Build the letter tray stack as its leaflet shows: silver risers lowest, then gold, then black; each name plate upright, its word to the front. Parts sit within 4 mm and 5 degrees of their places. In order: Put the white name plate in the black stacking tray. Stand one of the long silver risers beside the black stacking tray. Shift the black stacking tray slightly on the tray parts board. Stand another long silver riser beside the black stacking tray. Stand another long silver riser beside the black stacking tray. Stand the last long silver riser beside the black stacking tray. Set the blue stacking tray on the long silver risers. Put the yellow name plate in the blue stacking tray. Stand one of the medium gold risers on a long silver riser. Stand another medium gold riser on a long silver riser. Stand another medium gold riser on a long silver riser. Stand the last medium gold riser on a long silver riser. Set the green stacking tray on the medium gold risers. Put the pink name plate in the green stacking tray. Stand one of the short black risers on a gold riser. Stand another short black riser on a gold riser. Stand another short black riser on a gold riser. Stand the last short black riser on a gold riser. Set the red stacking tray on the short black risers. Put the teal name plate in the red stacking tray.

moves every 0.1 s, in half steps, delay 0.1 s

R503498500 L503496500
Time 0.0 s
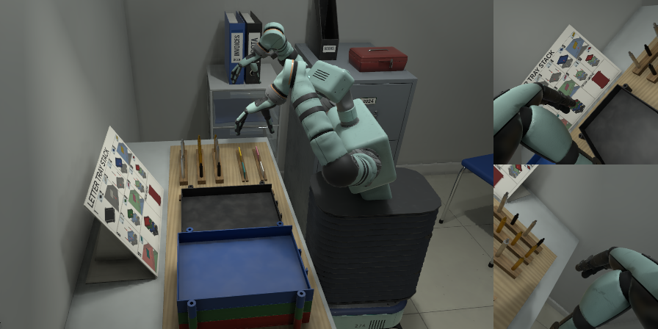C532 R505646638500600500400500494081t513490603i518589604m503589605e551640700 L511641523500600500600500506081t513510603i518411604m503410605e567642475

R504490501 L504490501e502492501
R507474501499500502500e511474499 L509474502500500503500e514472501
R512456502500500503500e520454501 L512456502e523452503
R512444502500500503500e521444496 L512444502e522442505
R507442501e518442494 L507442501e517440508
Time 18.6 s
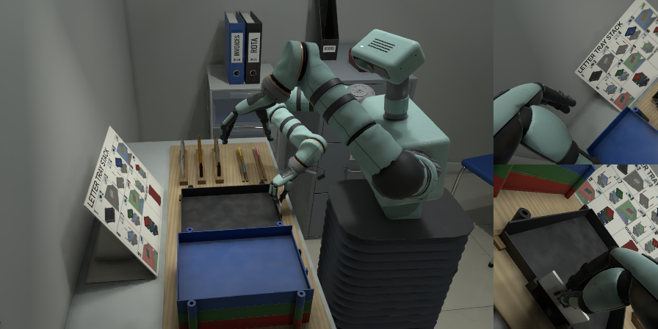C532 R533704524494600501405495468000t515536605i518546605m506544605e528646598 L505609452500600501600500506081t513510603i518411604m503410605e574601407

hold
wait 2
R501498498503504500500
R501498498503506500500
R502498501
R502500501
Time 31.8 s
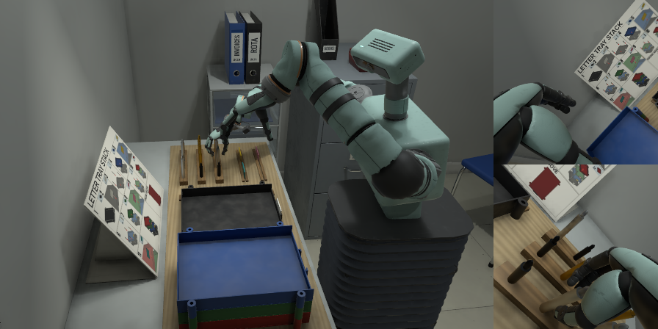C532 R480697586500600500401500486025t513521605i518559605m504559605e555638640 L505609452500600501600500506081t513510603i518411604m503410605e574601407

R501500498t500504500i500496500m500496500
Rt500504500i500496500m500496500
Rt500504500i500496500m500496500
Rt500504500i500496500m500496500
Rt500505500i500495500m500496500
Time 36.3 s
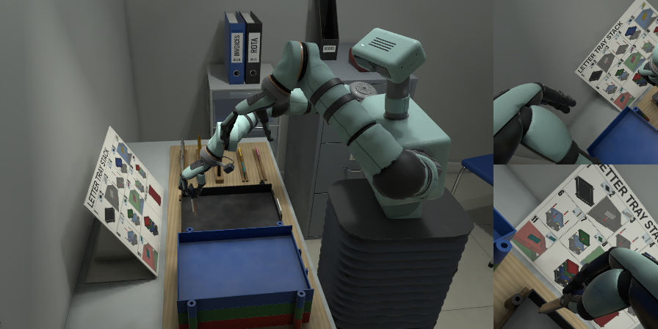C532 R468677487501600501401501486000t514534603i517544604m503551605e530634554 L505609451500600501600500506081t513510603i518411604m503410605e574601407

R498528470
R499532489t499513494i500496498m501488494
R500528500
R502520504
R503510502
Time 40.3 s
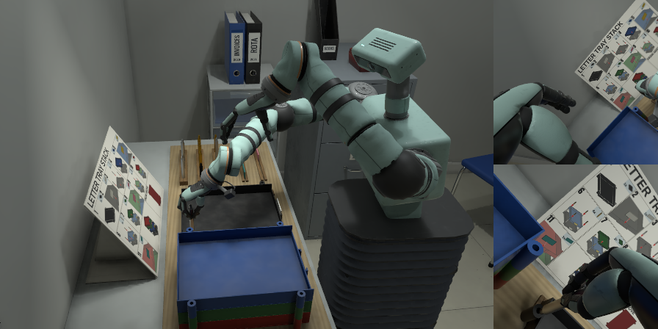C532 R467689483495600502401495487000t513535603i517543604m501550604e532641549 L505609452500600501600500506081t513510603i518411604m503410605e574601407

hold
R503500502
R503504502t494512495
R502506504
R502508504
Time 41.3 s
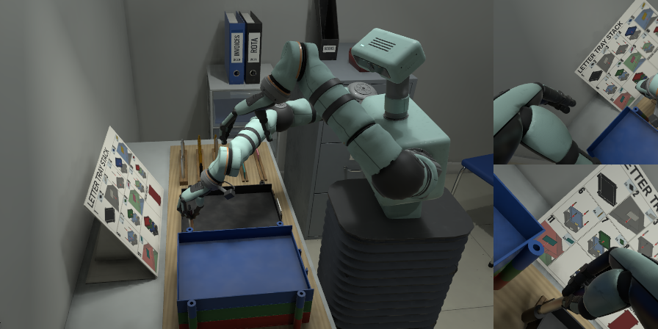C532 R467689483495600502401495487001t510534604i517542603m505553606e532641549 L504609452500600501600500506081t513510603i518411604m503410605e574601407

Rt498513494i500502501m499485492
Rt500512495i500494497m500486493
R503496502
R506494502502500504500
R506494502504500508500
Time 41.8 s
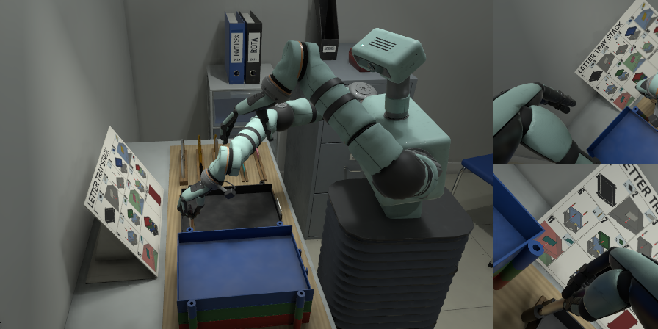C532 R467689483494600502401495487000t509533604i518538601m505552605e532641549 L505609452500600501600500506081t513510603i518411604m503410605e574601407

R506496502504500508500t502513495i499499500
R506496502504500508500
R504496501504500508500
Rt503514495i500498499
hold
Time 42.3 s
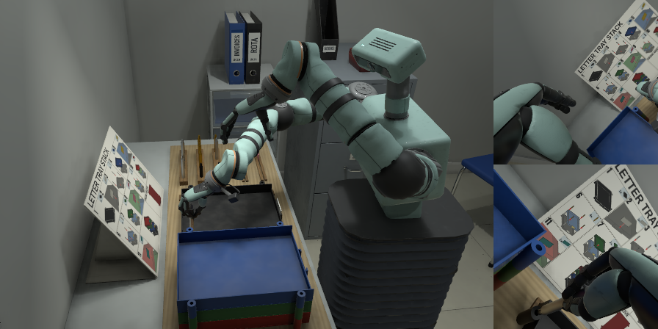C532 R468689482487599506402488487000t509533604i517539602m505552605e532640549 L505609452500600501600500506081t513510603i518411604m503410605e574601407

hold
hold
R505498504t504514495m499486493
hold
R503500502
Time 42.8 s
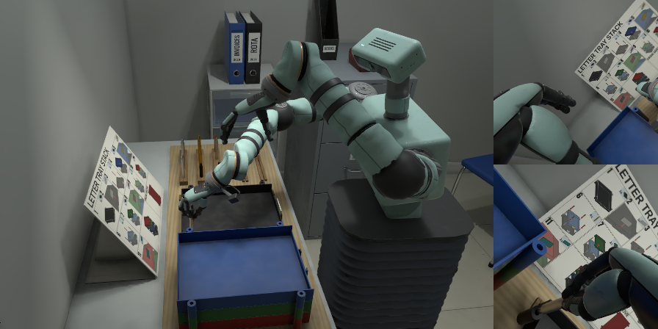C532 R468689482487599506402488487000t510532604i517538602m505552605e532641549 L505609452500600501600500506081t513510603i518411604m503410605e574601407

R503502502
R503502502
R503502502
R503504502t504515494
R503504502
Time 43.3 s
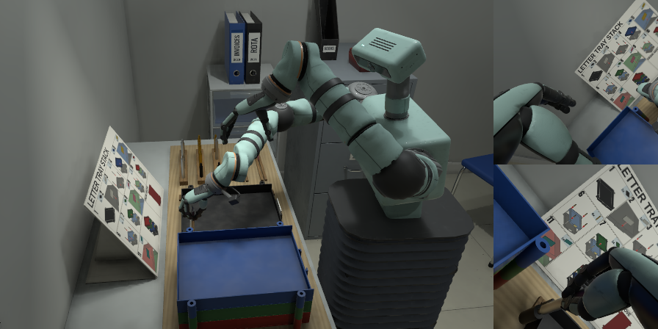C532 R468691482487599506402488487000t511532604i517538602m505551605e532642549 L505609452500600501600500506081t513510603i518411604m503410605e574601407

R503502502
R503502502
R505502504
R503502505
R502504504t505515495
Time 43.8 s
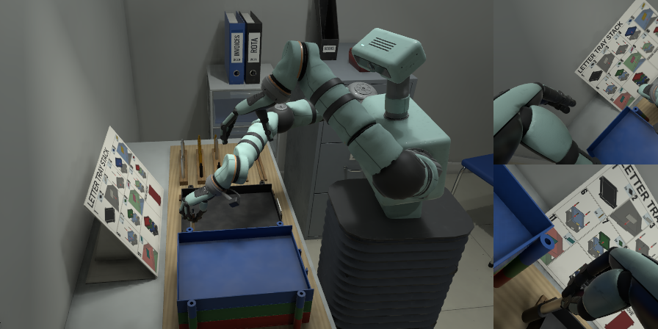C532 R468692482487599506402488487000t512533604i517539602m505551605e532642549 L505609452500600501600500506081t513510603i518411604m503410605e574601407

hold
R503502502
hold
hold
R502502501
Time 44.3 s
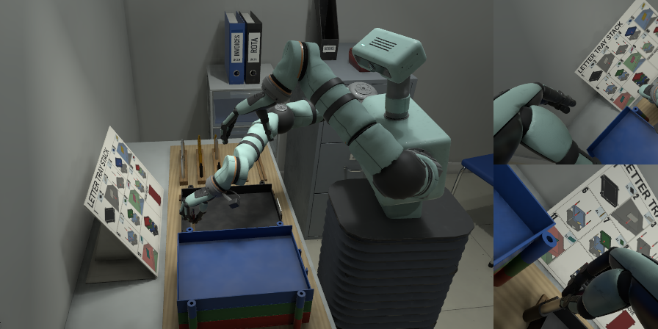C532 R468693482487599506402488487000t513533604i517539602m505551604e532643549 L505609452500600501600500506081t513510603i518411604m503410605e574601407

hold
R502504504
R502506504
hold
hold
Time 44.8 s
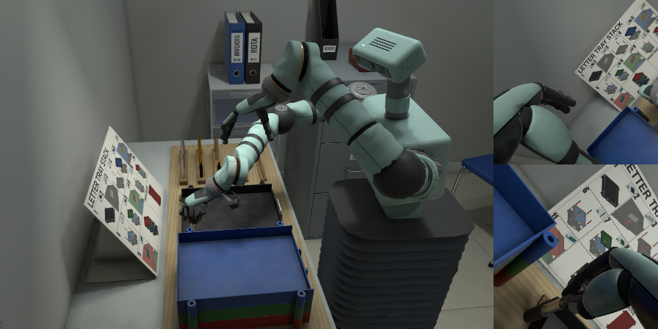C532 R468694482487599506402488487000t513533604i517539602m505550604e532643549 L505609452500600501600500506081t513510603i518411604m503410605e574601407

hold
Rt504516494
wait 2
Rm499490496
R505502504
hold
Rt501517493m500492498
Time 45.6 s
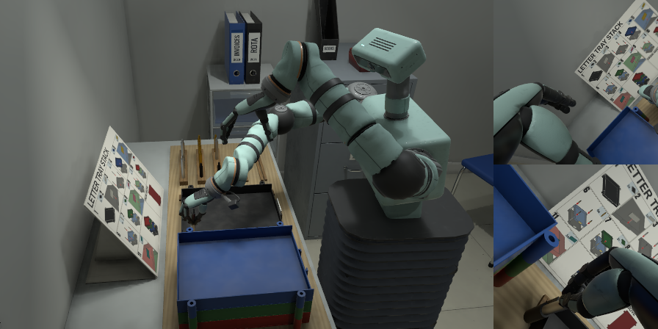C532 R468694482487599506402488486000t514534604i517541603m503549603e532643549 L505609452500600501600500506081t513510603i518411604m503410605e574601407

Ri499495498
R503498505
R503494505
R502494504t502516493i500494497m501490496
R502492504t502513494i500495498m501491496
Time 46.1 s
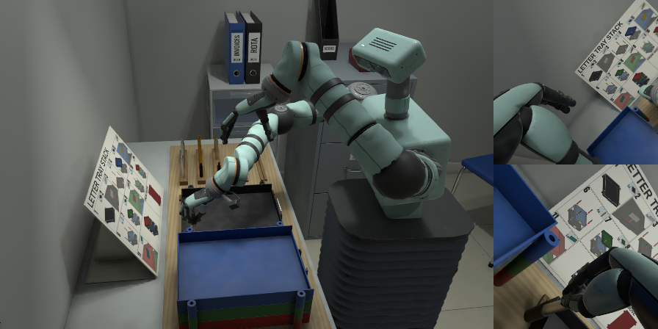C532 R468694482487599506402488486000t513535604i517542603m502550605e532643549 L505609452500600501600500506081t513510603i518411604m503410605e574601407

R503490502t501508497i500499500m501494498
Rt501507497m501496499
R505492504t502508497i500498499m501496499
Rt502510496i500496498m501495498
Rt502511495i500494497
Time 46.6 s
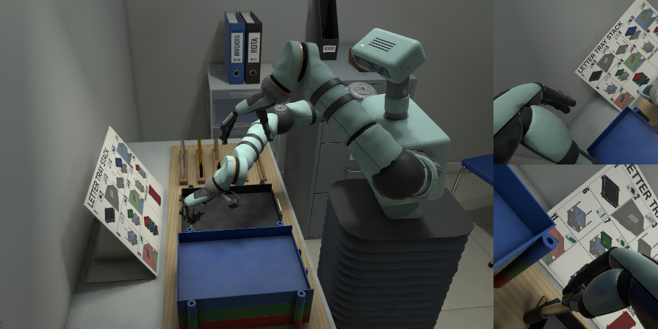C532 R468693482487599506402488486000t512536603i517543604m503549605e532643549 L505609451500600501600500506081t513510603i518411604m503410605e574601407

Rt502513494i500493497m500493497
Rt503515494i499492497
Ri499493497
Rt503514494
Rt503514493i499492496m501492496
Ri499492497m501495498
Rt502508496i500499500m501495497
Rt501491503i500516504m501489487
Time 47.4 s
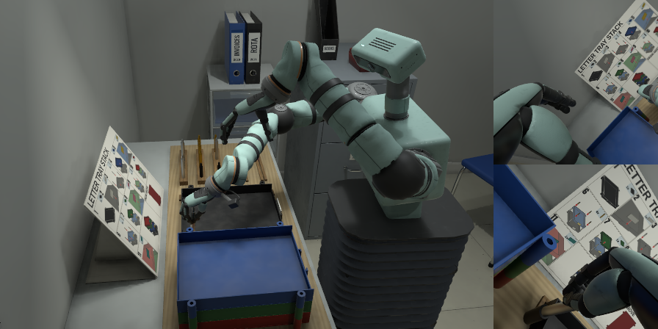C532 R468693482487599506402488486000t512537603i517543604m504549606e532643549 L505609451500600501600500506081t513510603i518411604m503410605e574601407

Rt500474504i499531503m501484470
R503496505t498458501i497536501m501488462
Rt499465500i496533497
Rt501475497
Rt502486497m501497491
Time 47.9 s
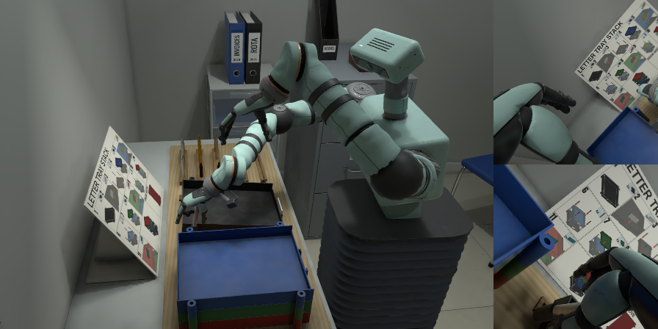C532 R467693482487599506402488486049t511500606i514583606m505539570e532643549 L504609452500600501600500506081t513510603i518411604m503410605e574601407

Rm501498494
Rm501498494
Rm500498495
Rt500499500m500498495
Rm500498496
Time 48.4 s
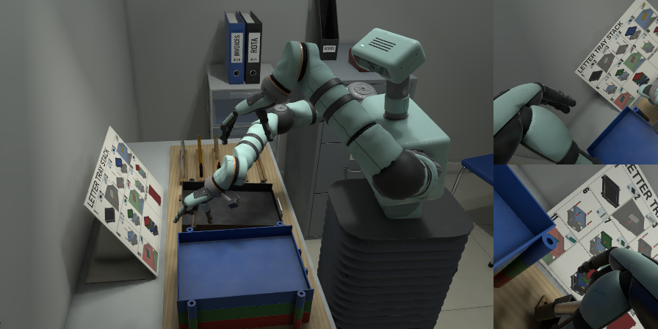C532 R468693482487599506402488486061t513490603i513589604m505538561e532643549 L505609451500600501600500506081t513510603i518411604m503410605e574601407

hold
Rm500498500
hold
Rm500499502
R503496502
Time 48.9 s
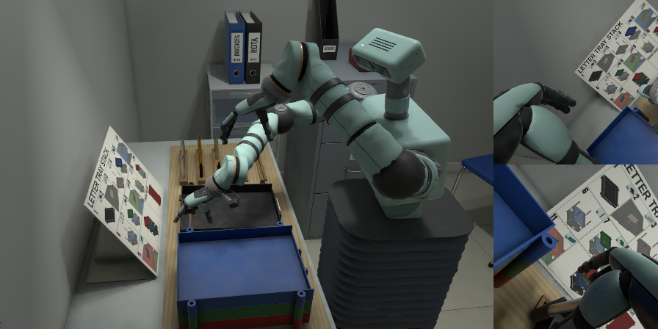C532 R468693482487599506402488487060t513490603i513589604m505535560e532643549 L505609451500600501600500506081t513510603i518411604m503410605e574601407

R503496500m500501502
R504494495m500500501
R503494490m500501502
R503490487498500499500
R504484488
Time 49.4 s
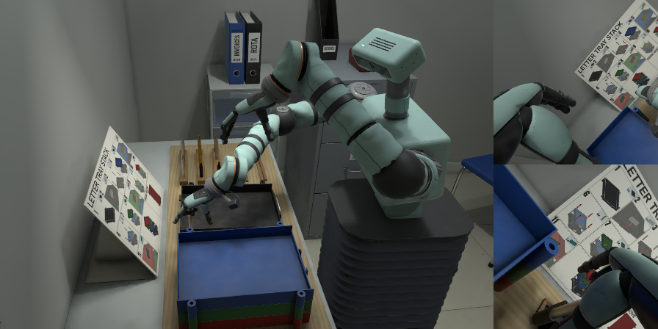C532 R468692480488599506402489487060t513490603i513589604m505536562e534643545 L505609452500600501600500506081t513510603i518411604m503410605e574601407

R505476494498500496500
R504466501497500495500
R503460502497500495500
R503460502496500492500
R505462504496500492500
